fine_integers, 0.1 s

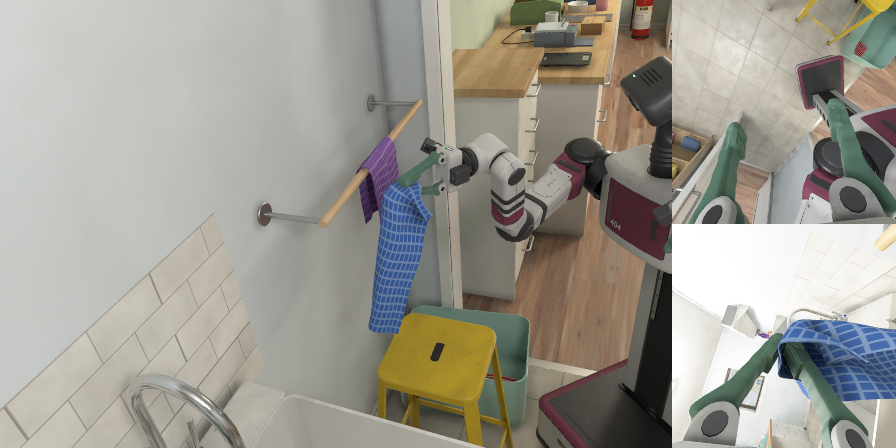R 650 -47 1259, 98 17 4, 4 -1 -100, 2. L 270 288 1138, 0 0 -100, 0 -100 0, 100. Camera 1024 827 1799, -21 -82 -54, -93 34 -15
64996,-4697,125873,-12659,10415,-11091,184,26990,28836,113825,31385,-2,26,10000

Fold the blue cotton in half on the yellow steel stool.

66077,-3880,123011,-13436,9858,-10041,0,26996,28844,113817,31391,-2,24,10000
